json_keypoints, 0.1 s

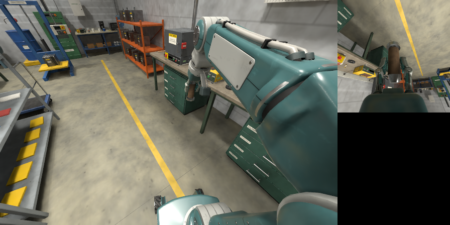R 405 -5 397, 35 0 -94, 1 100 1, 28. Base. Head -8 42. Camera 24 141 630, 74 -10 -67, -14 -99 0
{"arm": {"points": [363.4, -5.8, 509.7, 404.7, -29.3, 396.9, 404.9, 18.7, 397.2]}, "base": [0.0, 0.0, 0.000], "head": [-0.140, 0.733]}

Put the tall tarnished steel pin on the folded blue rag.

{"arm": {"points": [363.0, -5.4, 510.7, 404.5, -14.9, 398.0, 404.6, 5.1, 398.2]}, "base": [53.9, 35.2, 0.046]}
